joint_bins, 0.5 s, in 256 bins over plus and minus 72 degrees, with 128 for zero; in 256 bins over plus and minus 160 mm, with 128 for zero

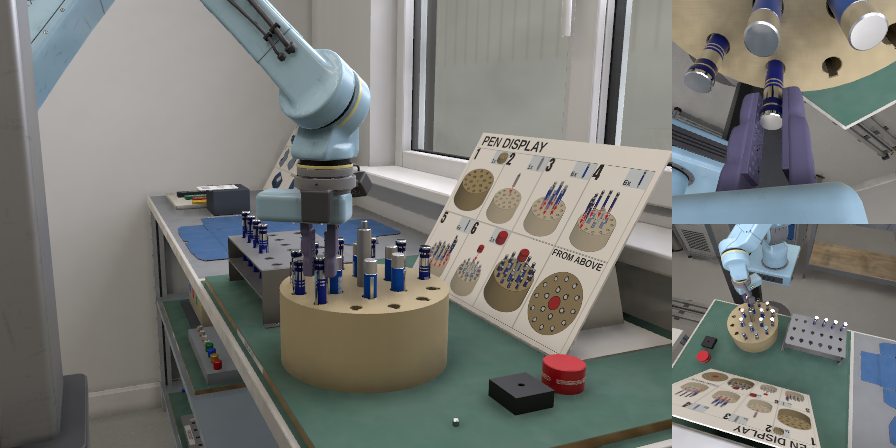R joints 47 37 -60 123 31 54 65, 47 -408 153, 0 0 -100, -58 -82 0, 14. Torso joints 525. Camera -627 -163 350, 92 -35 -20, -36 -93 0

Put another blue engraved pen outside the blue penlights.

129 130 130 129 131 126 126 32 128
